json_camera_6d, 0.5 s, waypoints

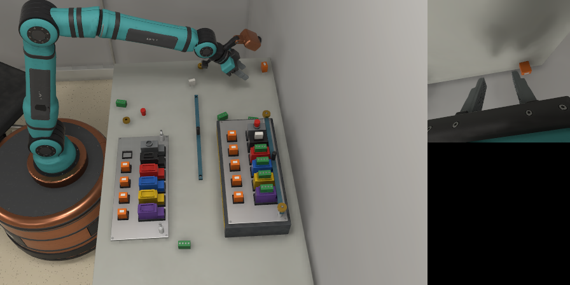R 115 -275 1766, 66 35 67, -16 -80 58, 48. Camera 1338, 0 -59 -81
{"arm": {"position": [0.115, -0.275, 1.766], "rotation": [-0.734, 0.494, 0.466, -0.165, -0.795, 0.584], "gripper": 0.048}}

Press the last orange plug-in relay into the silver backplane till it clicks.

{"arm": {"position": [0.207, -0.340, 1.828], "rotation": [-0.608, 0.559, 0.564, -0.191, -0.792, 0.580], "gripper": 0.048}}
